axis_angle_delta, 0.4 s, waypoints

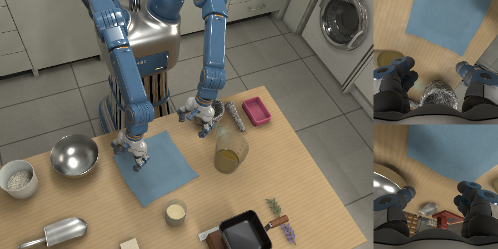R 664 -261 127, 11 -26 -96, 82 57 -5, 70, tips 0 -47 116, 15 46 118, -15 46 118. L 637 -3 160, 12 -26 -96, -82 -57 5, 68, tips 0 46 116, 15 -45 118, -15 -45 118. Camera 1215 -388 1238, -46 28 -84, 40 91 9

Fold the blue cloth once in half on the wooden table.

right position: 2.0 -0.5 -6.2; rotation: -0.16 -0.36 -0.92 22.9; gripper: 7.1; thumb: 0.0 0.0 0.0; index: 0.0 0.1 0.0; middle: 0.0 0.1 0.0
left position: 2.1 -6.4 -8.3; rotation: -0.15 -0.34 -0.93 23.1; gripper: 6.9; thumb: 0.0 0.1 -0.1; index: 0.0 0.0 0.0; middle: 0.0 0.0 0.0
